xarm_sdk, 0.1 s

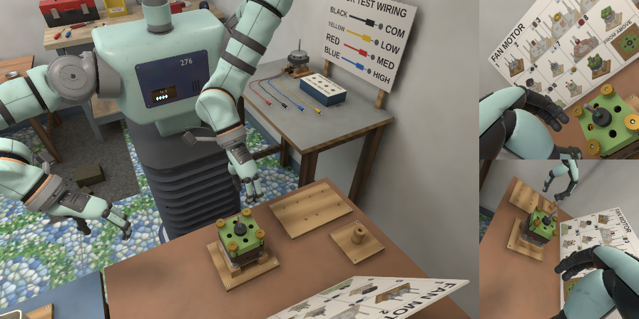R 423 -254 212, 0 0 -100, 51 86 0, 65, tips 12 1 104, 20 78 105, 5 79 105. L 440 29 188, 0 0 -100, -98 -19 0, 29, tips 12 -18 105, 20 -60 105, 5 -60 106. Base. Camera 833 -146 664, -69 30 -66, 43 90 -5
right.set_servo_cartesian([423.2, -253.6, 211.6, 180.0, -0.1, 149.7])
right.set_gripper_position(682)
right.move_thumb(12.2, 1.1, 103.9)
right.move_index(20.2, 78.3, 105.4)
right.move_middle(5.0, 78.5, 104.9)
left.set_servo_cartesian([440.5, 29.2, 188.3, 179.9, 0.1, -79.1])
left.set_gripper_position(310)
left.move_thumb(12.5, -18.2, 104.6)
left.move_index(20.1, -60.0, 105.2)
left.move_middle(5.4, -60.4, 105.6)
base.move(0.0, 0.0, 0.0)

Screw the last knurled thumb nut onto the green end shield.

right.set_servo_cartesian([422.6, -253.4, 212.0, 180.0, -0.1, 149.7])
right.set_gripper_position(684)
right.move_thumb(12.2, 1.0, 103.9)
right.move_index(20.2, 78.8, 105.3)
right.move_middle(5.0, 78.4, 104.9)
left.set_servo_cartesian([440.0, 29.6, 188.4, 179.9, 0.1, -79.1])
left.set_gripper_position(315)
left.move_thumb(12.4, -16.7, 104.6)
left.move_index(19.6, -62.0, 105.7)
left.move_middle(5.4, -58.5, 104.6)
base.move(0.2, 0.1, 0.0)
